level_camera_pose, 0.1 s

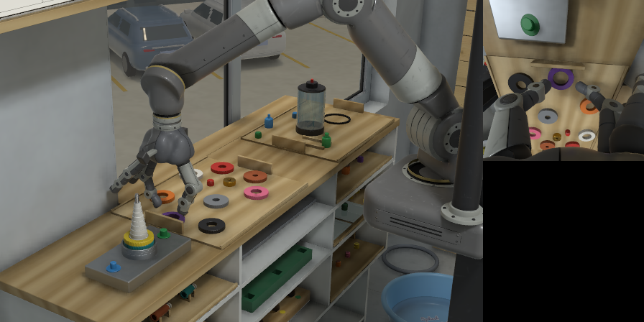R -150 761 1549, 0 100 0, -85 0 52, 45, tips 0 -35 176, 30 125 156, 0 33 178, -30 125 157. Base. Camera 812, 0 39 92, 100 -1 0
R462690637500600500415500552045t500500500i500500500m500500500r500500500 B500500500

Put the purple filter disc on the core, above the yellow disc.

R462691637500600500415499552045
